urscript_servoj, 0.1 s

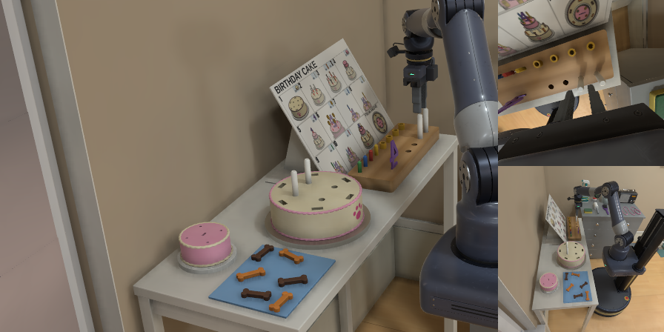R joints 55 44 61 0 75 -55, 375 -449 964, 0 1 -100, 0 -100 -1, 28. Torso joints 465. Base. Camera -323 1450 1740, 50 -76 -41, -85 -51 -11
servoj([0.9608, 0.7655, 1.0646, 0.0049, 1.3146, -0.9584])
rq_move(190)
set_torso([0.465])
set_base([0.000, 0.000, 0.0000])

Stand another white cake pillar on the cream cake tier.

servoj([0.9597, 0.7682, 1.0742, 0.0024, 1.2988, -0.9558])
set_base([0.000, 0.000, -0.0001])
